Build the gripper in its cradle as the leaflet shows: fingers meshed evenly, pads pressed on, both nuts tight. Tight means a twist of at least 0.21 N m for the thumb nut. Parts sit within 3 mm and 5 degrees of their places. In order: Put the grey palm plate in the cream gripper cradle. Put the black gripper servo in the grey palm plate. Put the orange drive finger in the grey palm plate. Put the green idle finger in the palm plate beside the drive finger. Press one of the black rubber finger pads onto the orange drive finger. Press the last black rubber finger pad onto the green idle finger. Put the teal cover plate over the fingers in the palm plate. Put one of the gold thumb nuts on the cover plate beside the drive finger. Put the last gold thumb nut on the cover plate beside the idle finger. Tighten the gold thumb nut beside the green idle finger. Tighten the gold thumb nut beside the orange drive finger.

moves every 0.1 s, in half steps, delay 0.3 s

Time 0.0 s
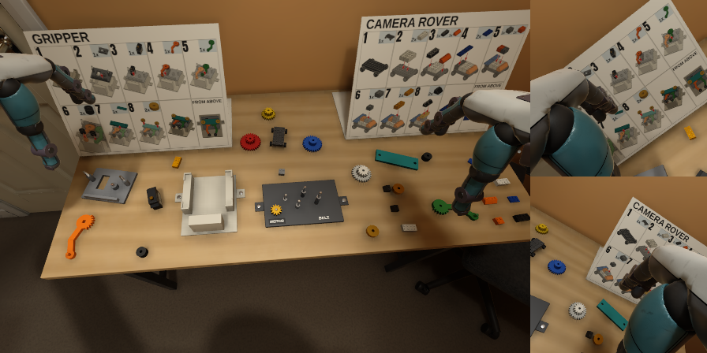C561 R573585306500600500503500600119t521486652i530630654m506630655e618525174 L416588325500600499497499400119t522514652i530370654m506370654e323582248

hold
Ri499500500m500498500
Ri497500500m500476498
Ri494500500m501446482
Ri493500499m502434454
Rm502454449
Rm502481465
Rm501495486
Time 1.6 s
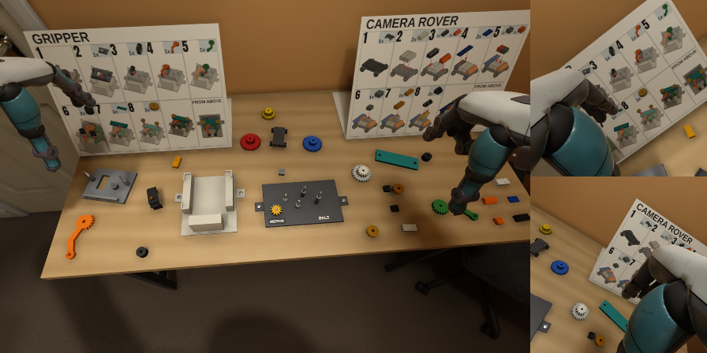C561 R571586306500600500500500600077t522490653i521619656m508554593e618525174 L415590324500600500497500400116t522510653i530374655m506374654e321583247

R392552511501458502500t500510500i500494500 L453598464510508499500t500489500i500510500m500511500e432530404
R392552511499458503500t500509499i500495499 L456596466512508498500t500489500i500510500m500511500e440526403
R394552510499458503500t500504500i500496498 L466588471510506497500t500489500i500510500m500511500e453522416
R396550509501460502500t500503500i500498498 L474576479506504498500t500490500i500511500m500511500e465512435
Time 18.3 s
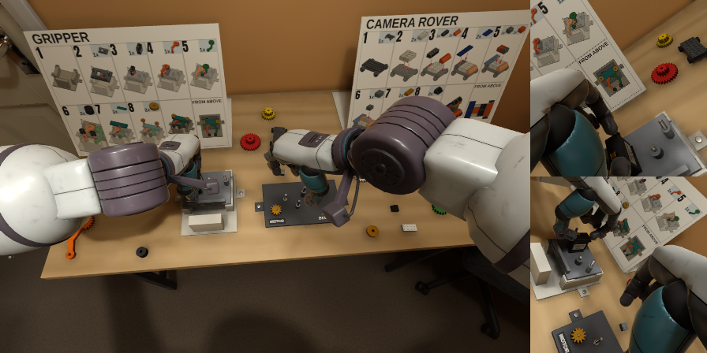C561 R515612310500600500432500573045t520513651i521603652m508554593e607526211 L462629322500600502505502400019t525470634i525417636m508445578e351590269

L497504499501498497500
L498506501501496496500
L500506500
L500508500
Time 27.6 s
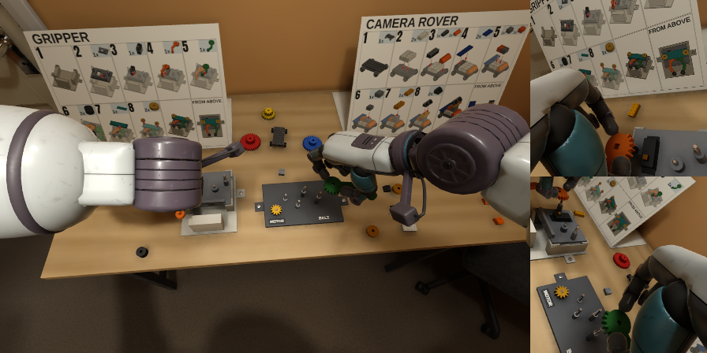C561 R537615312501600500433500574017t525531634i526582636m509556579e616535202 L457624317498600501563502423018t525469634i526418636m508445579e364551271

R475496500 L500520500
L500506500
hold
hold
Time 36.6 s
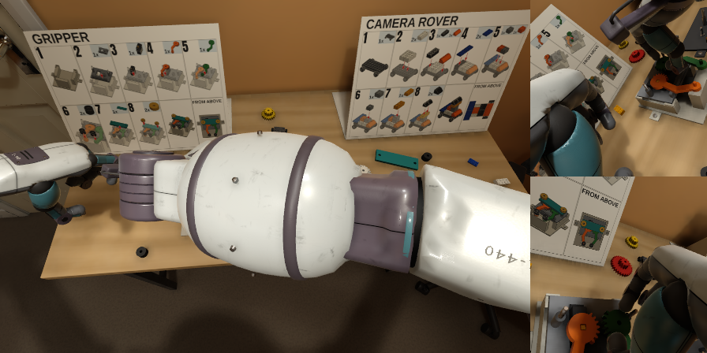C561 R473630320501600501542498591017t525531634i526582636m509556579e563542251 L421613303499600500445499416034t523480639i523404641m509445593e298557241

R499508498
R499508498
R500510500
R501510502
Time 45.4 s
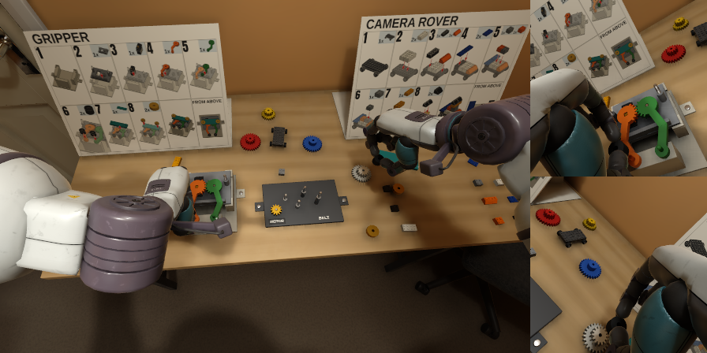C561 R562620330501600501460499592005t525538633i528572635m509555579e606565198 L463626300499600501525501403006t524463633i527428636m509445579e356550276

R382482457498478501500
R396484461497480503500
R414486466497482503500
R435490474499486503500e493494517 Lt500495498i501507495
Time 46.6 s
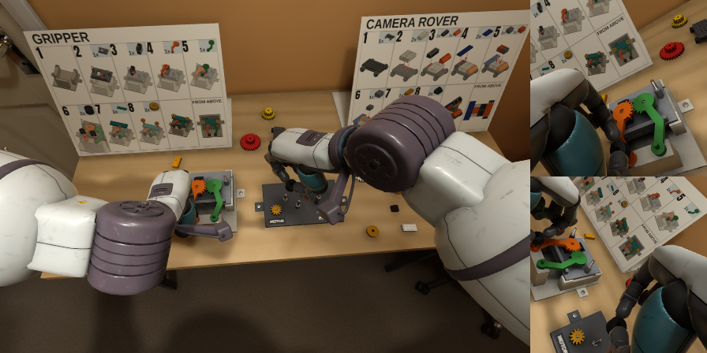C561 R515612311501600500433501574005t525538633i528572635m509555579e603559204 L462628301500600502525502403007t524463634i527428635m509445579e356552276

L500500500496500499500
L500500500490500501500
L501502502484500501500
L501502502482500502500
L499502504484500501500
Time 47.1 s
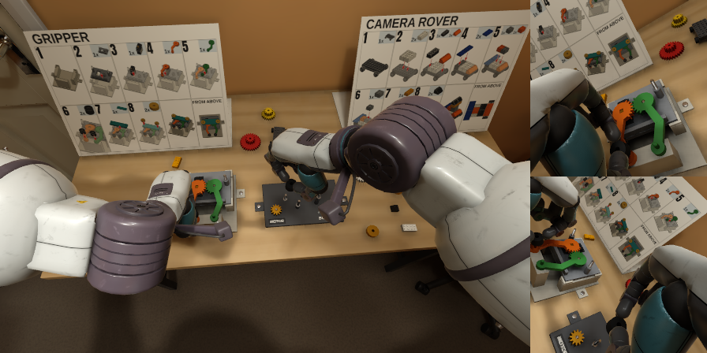C561 R515612311500600500433500574005t525538633i528572635m509555579e603559204 L462628300500600501525501403007t524463634i527428635m509445579e356552276

L501502502488500502500
L500502500492500502500
hold
hold
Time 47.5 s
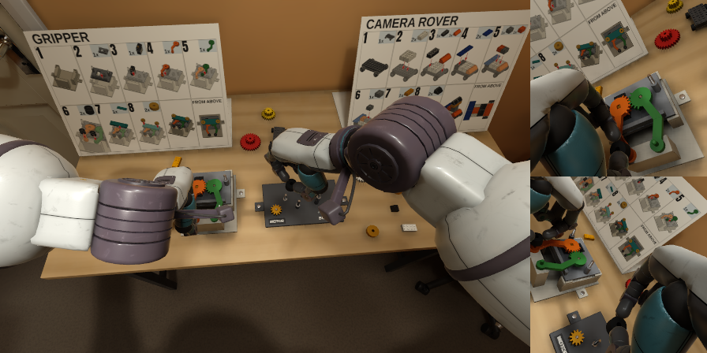C561 R515612311500600500433500574005t525538633i528572635m509555579e603559204 L462629300499599489525489404007t525463634i527428635m509445579e355554276

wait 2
L500500500499500503500
L500504500
L501506502
L501508502e500498500
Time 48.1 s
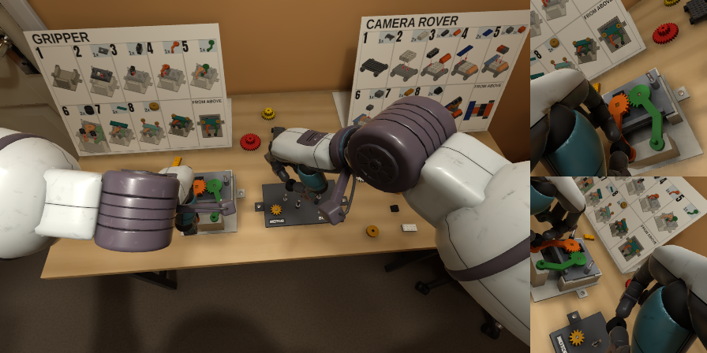C561 R515612311500600500433500574005t525538633i528572635m509555579e603559204 L462629300498599485525486404007t525463634i527428635m509445579e356554277

L500508500
L499508498
L500508500
L500508500t500495498
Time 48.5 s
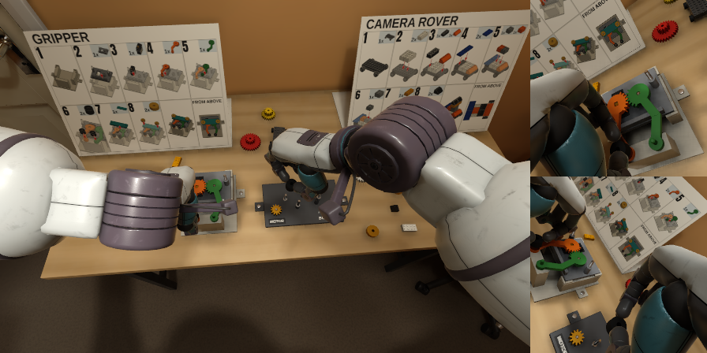C561 R515612311500600500433500574005t525538633i528572635m509555579e603559204 L462630300497599485525486404007t525463634i527428635m509445579e357554277

L500508500
hold
Lt500494498i501505498
Li501506498
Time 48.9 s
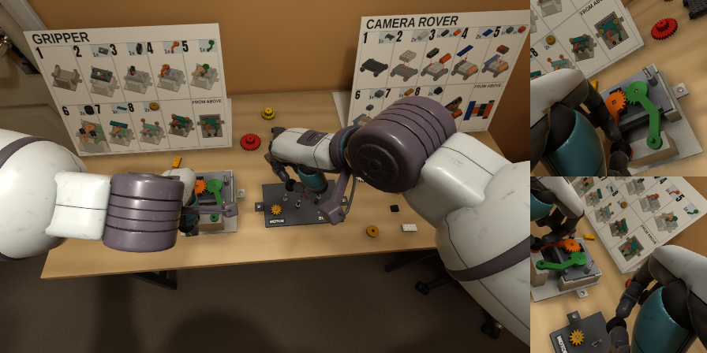C561 R515612311500600500433500574005t525538633i528572635m509555579e603559204 L462632300497599485525486404007t525463634i527428635m509445579e357555277

Lt500493497i501507497m500500499
Lt501490496i502509496m501500500
Lt501483493i503515492m500500501
L503506501t502478490i504520489
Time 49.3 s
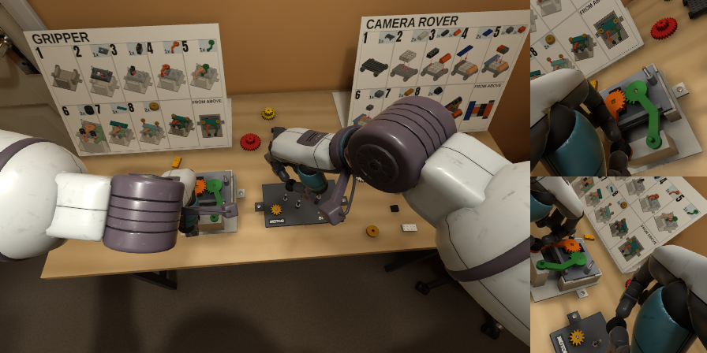C561 R515612311500600500433500574005t525538633i528572635m509555579e603559204 L462632300497599485525486404006t525463633i527428635m509445579e357555277

L503508501i504520488m499500500
L502512499t502477489i504521488m500500499
L500516500
L500520500
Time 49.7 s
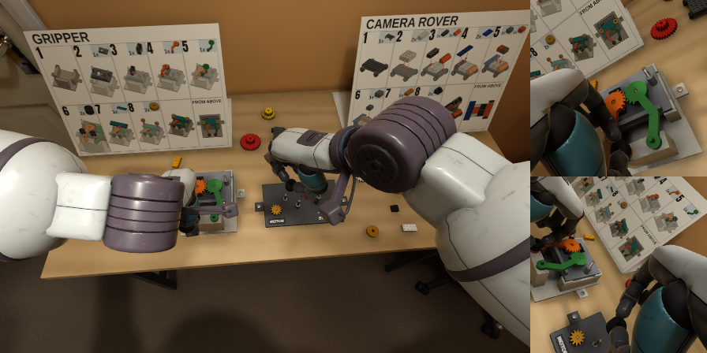C561 R515612311500600500433500574005t525538633i528572635m509555579e603559204 L463632300497599485525486404006t525463634i527429635m509445580e357555277

L502524499
L501502502500500500500
hold
L503504501
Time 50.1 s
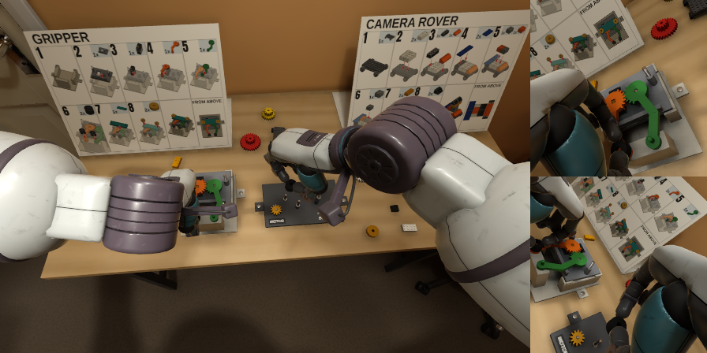C561 R515612311500600500433500574005t525538633i528572635m509555579e603559204 L462632300497599485525486404006t525463634i528429635m509445579e357555277

hold
hold
hold
Lt501480490i503518489
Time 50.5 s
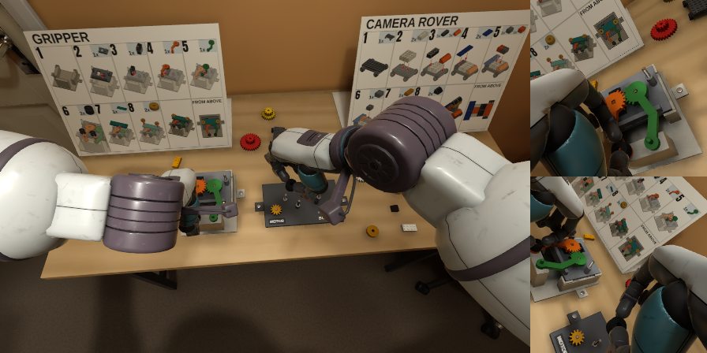C561 R515612311500600500433500574005t525538633i528572635m509555579e603559204 L463632300498599485525486404006t525463634i528429636m509445579e356556277

L500506500t500491496i501508496
Lt500501500i501500500
Li500499500
L500504500t500501500
L500500500t500502500i499498500
L500496500t500503501i500497500
R498500501 L500490500t500506500i499493500m500501503
R487502498500504500500 L500478500t500507500i499489499m500501507
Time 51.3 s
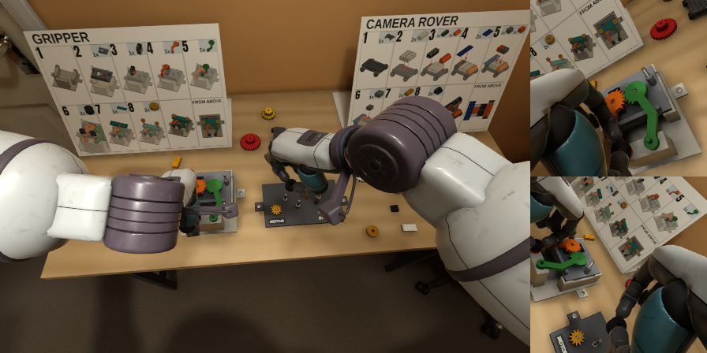C561 R515612311500600500433500574005t525538633i528572635m509555579e603559204 L463632300498599485525486404007t525464634i528428636m509445579e357556277

R470506492500508500500 L498466501500502500500t499507499i498488499m500502509
R444512488500516500500 L485456500500508500500t499508501i498489499m500500508
R419518483503522501500 L469450501502518499500t499506502i499492500m500500506e454472479
R399522479503528501500 L436454503508536498500t499502500m500499504e406480462
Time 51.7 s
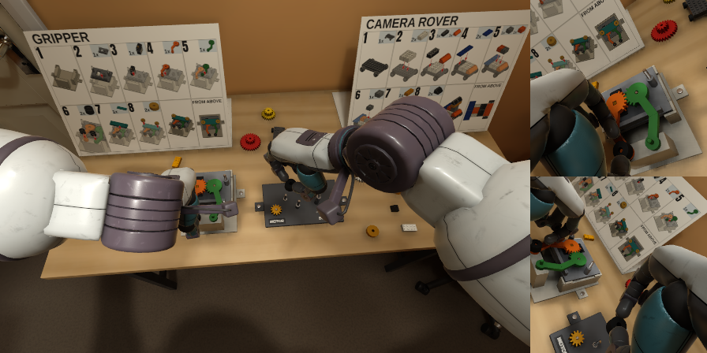C561 R514612311500600500434500575005t525538633i528572635m509555579e603558204 L463630300497599485525486404016t525470634i527421636m509446582e356555277

R390522478503530501500e464468559 L403462505510554497500t500499498i500498500e355490438
R394524477502528499500e458470568 L386472504509562495500t500498498e331500416
R406524479502526499500e456474566 L386478504508564493500m500500501e333520408
R428528485501522502500 L399482504508558491500e349540405
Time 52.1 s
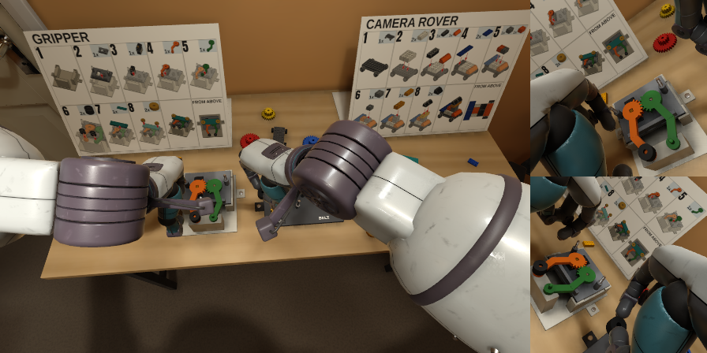C561 R498616308499600501446499584005t525538633i528572635m509555579e599553210 L456620301495599488511489401030t524477635i525409635m509446591e346550272

R449534491501516502500 L411486505506550492500e373546410
R474534496 L432488504504540492500e410536426
R491532499 L451492505503530495500e437526444
R502520499 L471496503501516497500e467514468
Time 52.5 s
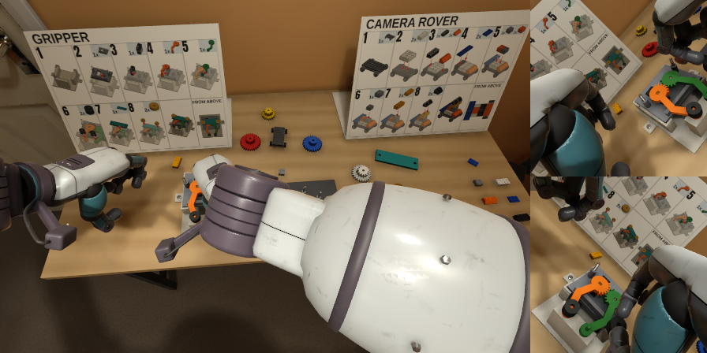C561 R478621303499600502463498593005t525538633i528572635m509555579e590548224 L433615302496600497466496406028t524476633i525408635m509446593e312553254

R504508499 L490498501499506498500
hold
hold
hold
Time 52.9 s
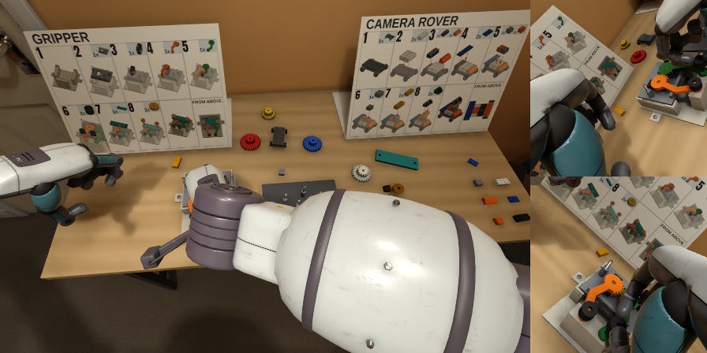C561 R475627302499600502466498594005t525538633i528572635m509555579e587549228 L422613303499600501446500416028t524476633i525408635m509446593e298559241

R498502501497500499500
R498502501494500500500
R498502501491500499500
R498502501489502499500
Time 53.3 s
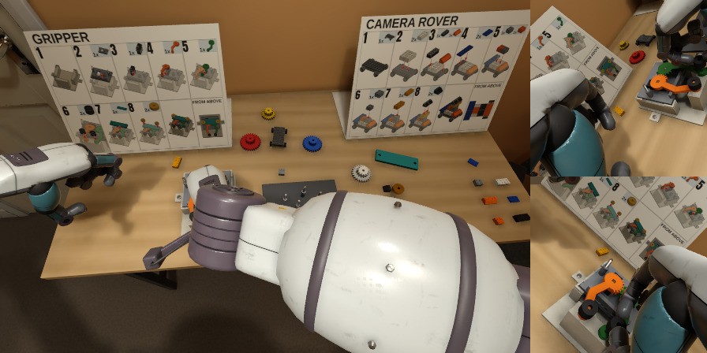C561 R475627302499600502466498594005t525538633i528572636m509555579e588549228 L421613303500600500445500416028t524476633i525408635m509446593e298559241

R498504501
R498506501497500499500
R500508500
R500508500
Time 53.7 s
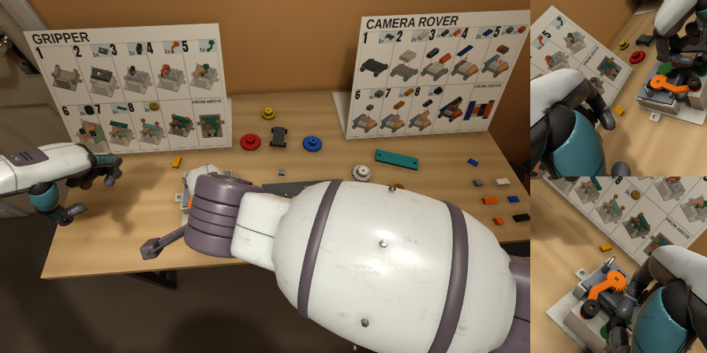C561 R474628302499600495467504594006t525537633i528572636m509555579e586548230 L422613303500600500445500416028t524476633i525408635m509446593e298559241

R500508500
R500508500t502508497i501491495m500501499
R500510500
R500508500
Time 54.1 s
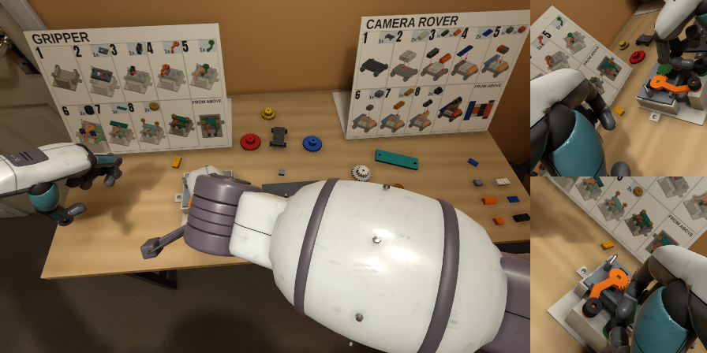C561 R474630302500600495467505594006t525537633i528572636m509555579e585548231 L422613303500600500445500416028t524476633i525408635m509446593e298559241

R500506500
hold
hold
R502506499t501513495i502488493m500499501
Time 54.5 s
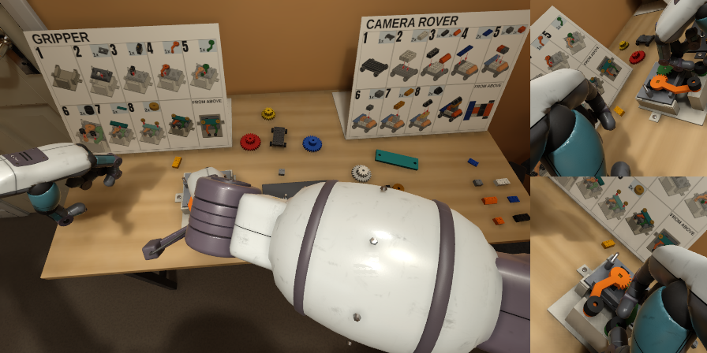C561 R474631302500600495467505594006t525537634i527572635m509556578e585549231 L422612303500600500445500416028t524476633i525408635m509446593e298559241

R504506501t502520491i504482489
R506508500t502522490i504480488m500500501
R504512501t502523490i504479488
R502516499m500501499
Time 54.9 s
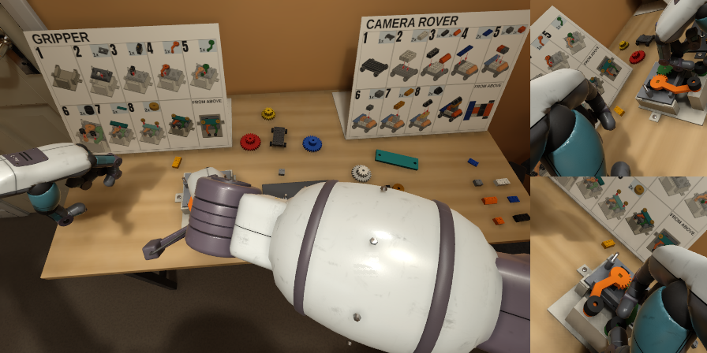C561 R474631302500600495466505594006t525537634i527572635m509555579e585549231 L421613303500600500445500416028t524476633i525408635m509446593e298559241

R502518499i504479487m500500499 L501502502
R502522499
R503526501
R504528501
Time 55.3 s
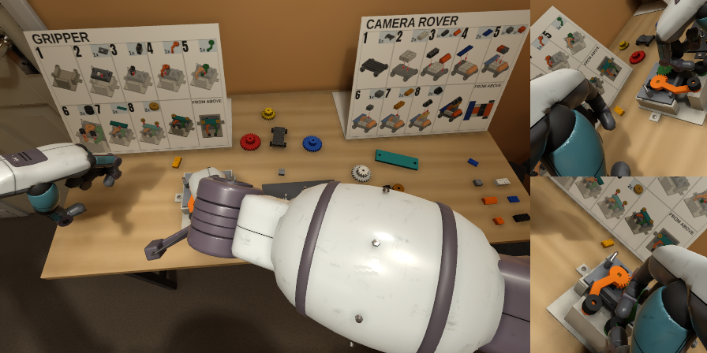C561 R475631302500600495467504594006t526537634i528571636m509556579e586549231 L421612303500600500445500416028t524476633i525408635m509446593e298559241

R503502501
hold
Rt502523488
hold
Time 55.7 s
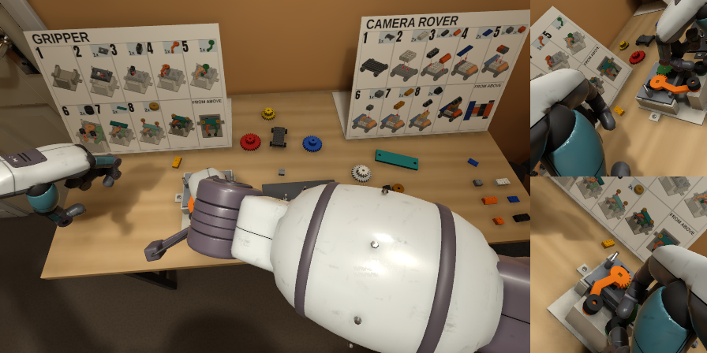C561 R475631302500600495466504594006t525537633i527572636m509556579e586549231 L421612302500600500445500416028t524476633i525408635m509446593e298559241

hold
hold
R502506499t501516493i503486492 Lt500499500i500502500
Rt500504499i500496499 Lt500496500i500505500
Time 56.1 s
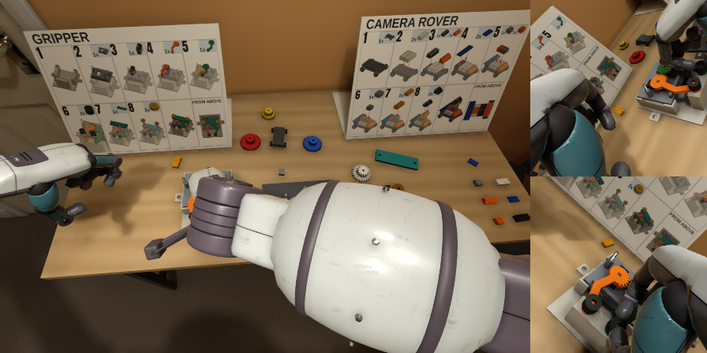C561 R475631302500600495466505594006t525537634i527571636m509556578e585548231 L421613303500600500445500416028t524476633i525408635m509446593e298559241

Rt500499500i500501500 Lt500495500
Li500505500
R503504501t500498500 Lt500497500
R501500502i500501500 Lt500498500i500502500
R500496500t500495500i499504500
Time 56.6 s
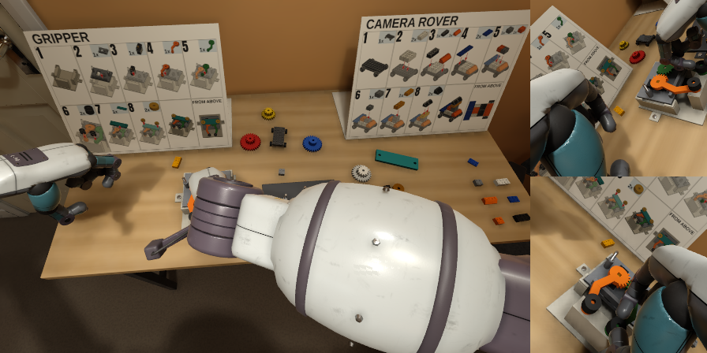C561 R475631302500600495467505594006t524537634i527572636m509556578e586548231 L421613303500600500445500416023t524472633i525413635m509446593e298559241

R500490500t500492501i498511499m500499505 Lt500499499i500504499m500500499
R500480500t500492500i499512499m500500507 Lt500501500i500501500m499500500
R500470500t500493499i499512499m500500507 Lt500499500i500501500m499500500
R508460504t499493504i499510500m500500507 Lt500499501i500498501
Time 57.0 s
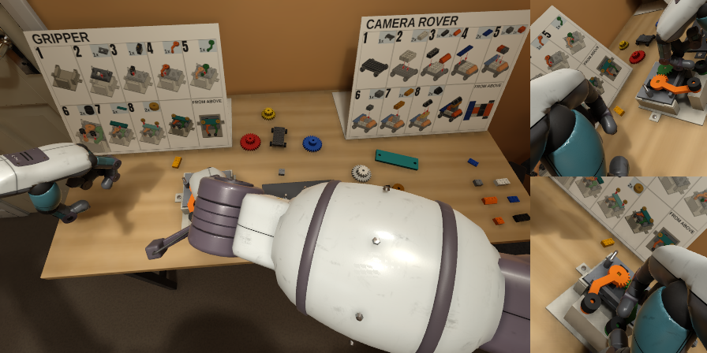C561 R475631302500600495467505594010t524534634i527574636m509556578e586548231 L422613303500600500445500416018t524469633i525415635m509446593e298559241

R521458508500504500500t497491510i498510505m500499506 Lm501500500
R550468518500508500500t496491515i497508510m500499505e523504468 Li500499500
R578484528500512500500t498491514i497506513m500500503e535520458
R600498538502514499500t502494509e541526450
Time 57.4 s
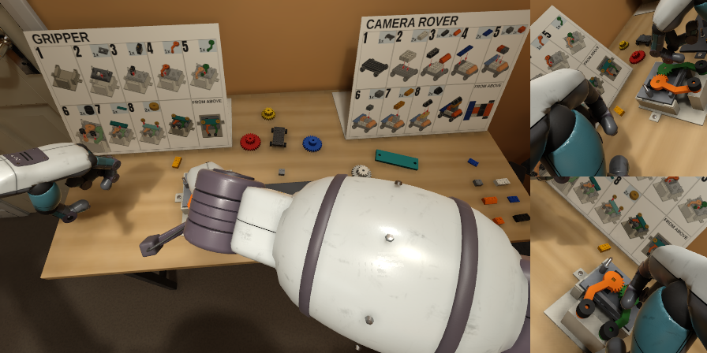C561 R476625302500600495467505594027t524524635i525589635m509555587e586546229 L421613303500600500445500416016t524468633i526417635m508446593e298559241

R612504543502516499500t501499503i499504506e538526448
R616508541502518499500t499501499e536528449
R616508541502518499500t497500497e532532454
R616508543502518499500t498501498
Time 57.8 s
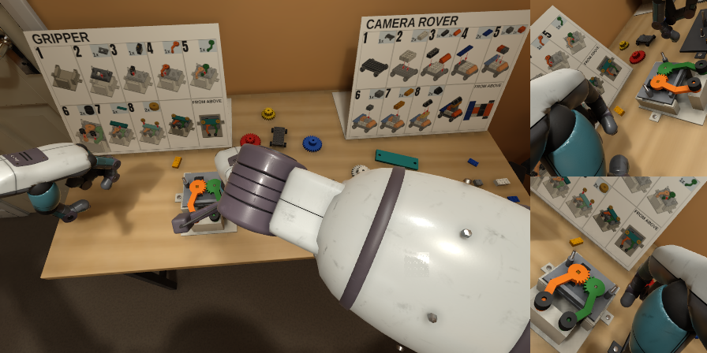C561 R488621307499600496473504596043t521513651i522599648m509554592e592548220 L421613303500600500445500416016t524468633i526416635m509446593e298559241

R616510543502518499500t500500499
R616510543503518497500
R616508543503518497500
R616506543504518499500e512522479
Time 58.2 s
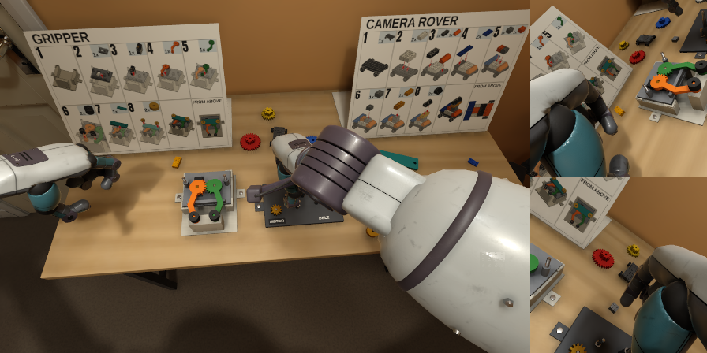C561 R515622318498600497487503599045t520513650i521602652m509555592e600555210 L421613303500600500445500416016t524468633i526416635m509446593e298559241

R616508543502518499500e510518484
R616510543501518497500e506514492
R616510543503518497500
R614510542503518497500
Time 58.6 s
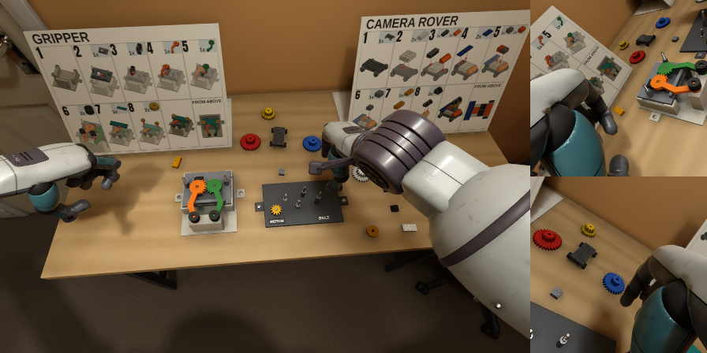C561 R540624327498600499500501600044t521514650i521602652m509555592e603559204 L421613303500600500445500416016t524468633i526416635m509446593e298559241

R614508544503518497500
R609508541503518497500
R600512540503516497500e496508514
R581516531503512497500
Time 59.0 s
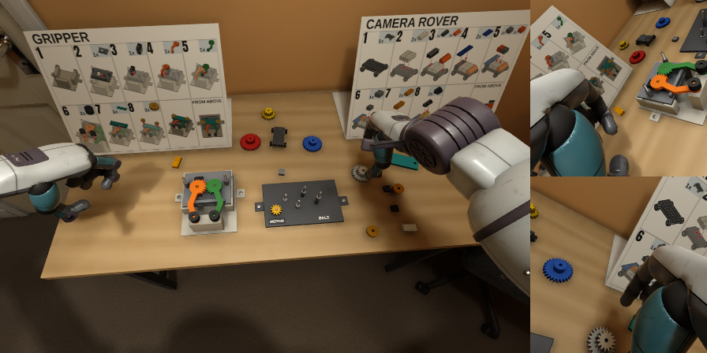C561 R566626337499600500513501599044t521514650i521602652m509555592e604561204 L422613303500600500445500416016t524468633i526416635m509446593e298559241

R560524523501510497500
R533528513
R510530505
R501520502
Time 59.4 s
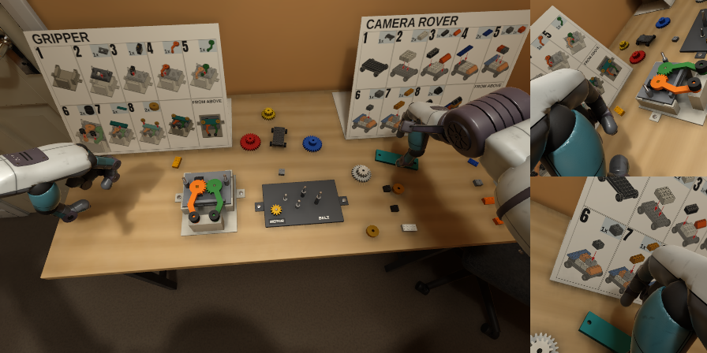C561 R585628345499600501524499597044t521514650i521602652m509555592e603562207 L421613303500600500445500416016t524468633i526416635m509446593e298559241

R498508501
hold
hold
R501512502500502500500i500499497
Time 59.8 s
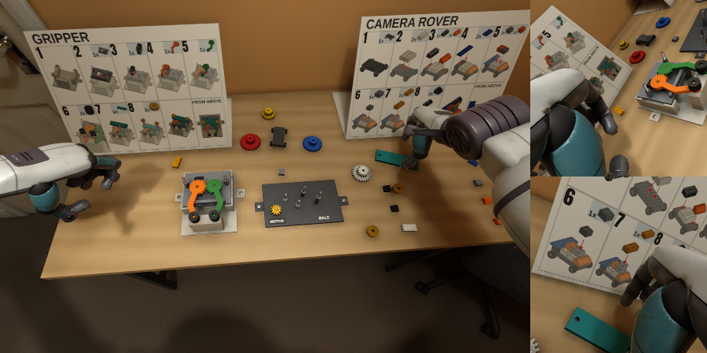C561 R591634347500600501527499596044t521514650i521602652m509555592e602563209 L422613303500600500445500416016t524468633i526416635m509446593e298559241

R501526504t501504494i501496492
R501538504t501504493i501496492
R502542506502502499500t502504492i502496492
R501542504t502505491i502496492
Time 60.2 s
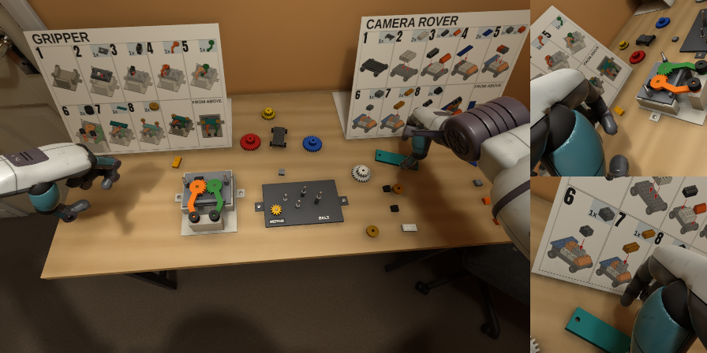C561 R591635347500600501527499596044t521514650i521601651m509555592e602563209 L422613303500600500445500416016t524468633i526416635m509446593e298559241

R501538502t502505491i502496493
R503528501t501505493i501496496
R502520499t500504496i500495498
R500512500t500503498
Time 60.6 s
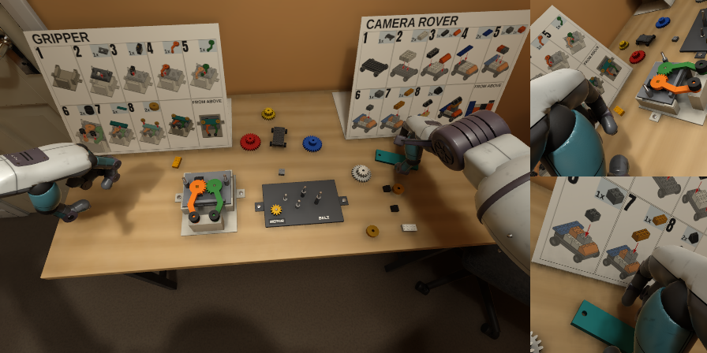C561 R592644348501600502528498596034t523520640i524595639m509555592e601565211 L421613303500600500445500416016t524468633i526416635m509446593e298559241

Ri501495500
Rt500502500i500495500
Rt500504500i500495500
Rt500505500i500495500
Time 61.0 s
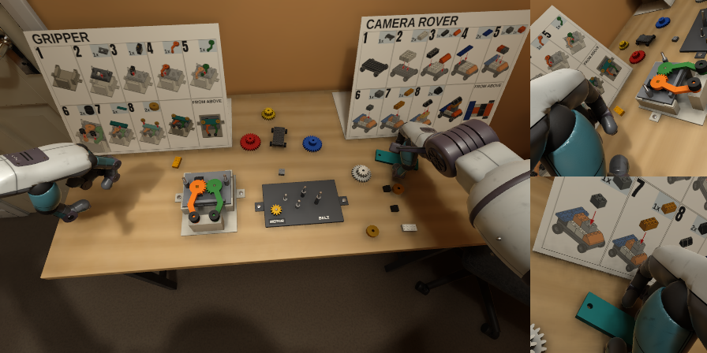C561 R592648348501600502528498596026t524525633i525590635m509555592e601566212 L422613303500600500445500416016t524468633i526416635m509446593e298559241

Ri500495500
Rt500503500i500495500
Rt500499500i500499500
Rt501502499i501497498m500500499
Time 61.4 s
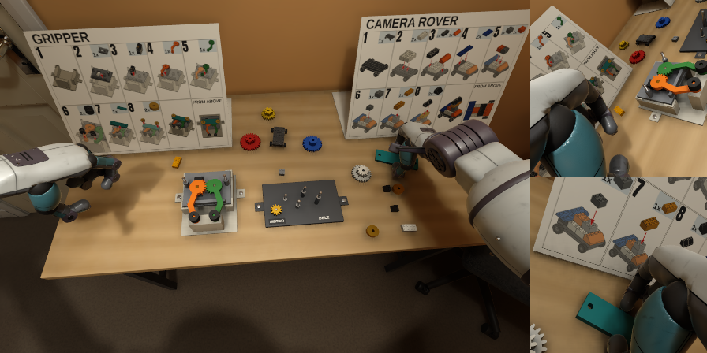C561 R592648348501600502528498596019t524529633i526583635m509555592e601566212 L421613303500600500445500416016t524468633i526416635m509446593e298559241

Rt501505498i501494497m500499496
Rt500508498i501493497
Ri501492497m500500496
R500498500t500508497i501490496m500500496
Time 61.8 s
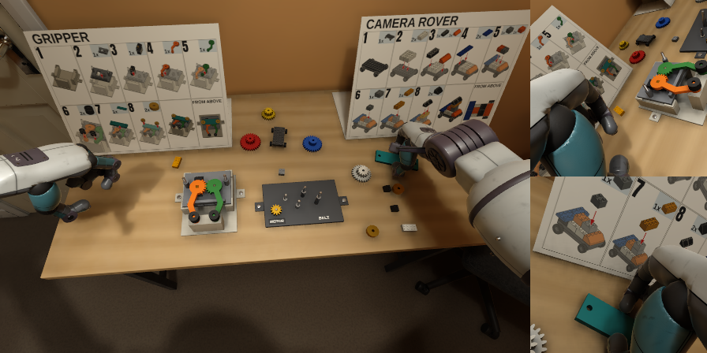C561 R592648348501600502528498596017t524531633i526581635m509555592e601566212 L421613303500600500445500416016t524468633i526416635m509446593e298559241

R500486500i502490496m500500496
R500466500m500500496e503498495
R496440499e503492491
R491426497m500500496
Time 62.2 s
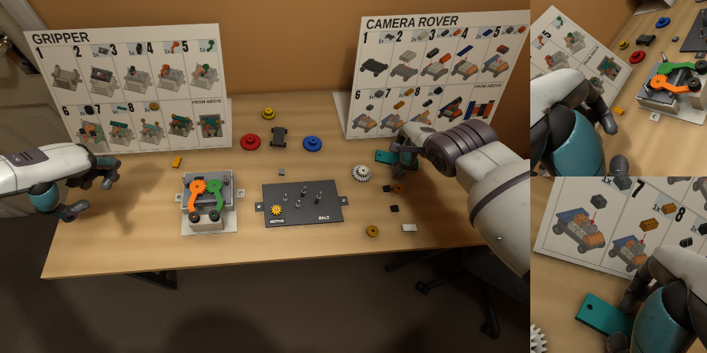C561 R592648348501600502528498596016t524531634i526582636m509554586e601566212 L421613303500600500445500416016t524468633i526416635m509446593e298559241

R469428495500496500500
R442446489500494500500
R409464484500492500500m500501498
R387478479498490501500
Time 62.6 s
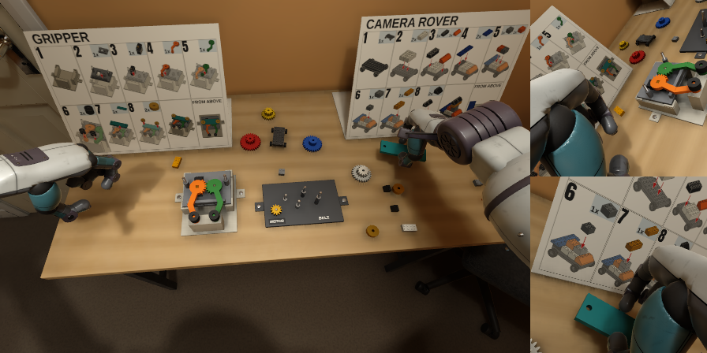C561 R591637348500600502528498596016t524532634i526581636m509554582e602564209 L422613303500600500445500416016t524468633i526416635m509446593e298559241

R373488477498490501500e494488508
R371490477500490500500e491492518
R371494477498490501500e488490523
R371492477499490503500e484484528
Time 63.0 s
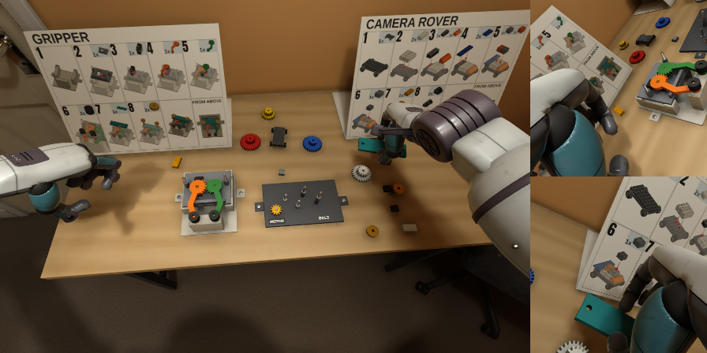C561 R570628344500600502522498598016t524532634i526581636m509555579e602560208 L422613303500600500445500416016t524468633i526416635m509446593e298559241

R371492475499488503500
R373490475500488500500
R371490477500488500500
R371492477499490503500e468474546
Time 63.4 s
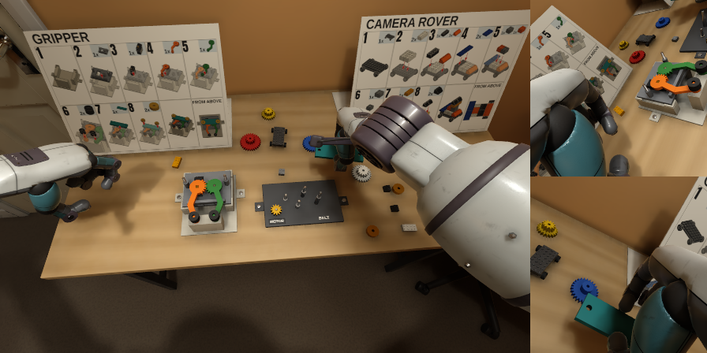C561 R542626338500600502515498599016t524532634i526581636m509555579e599557212 L422613303500600500445500416016t524468633i526416635m509446593e298559241

R373492477499490503500e465478549
R373492477498490501500e462478552
R373492475498488501500
R373492475500488500500
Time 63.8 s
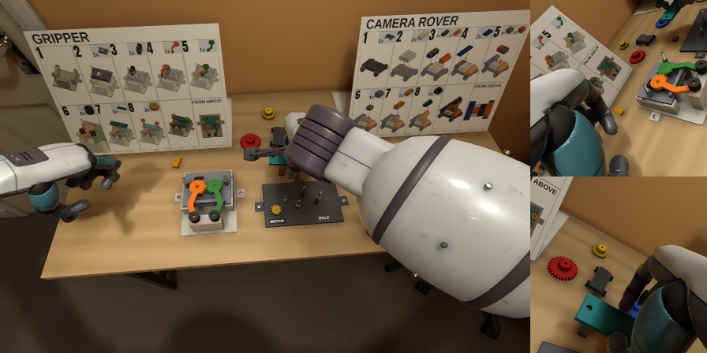C561 R515624333500600503507497600016t524532634i526581636m509555579e593551221 L421613303500600500445500416016t524468633i526416635m509446593e298559241

R376492478501490502500
R385494479501490502500e444480555
R404498482498492501500e454486546
R426504485498494501500e459490538
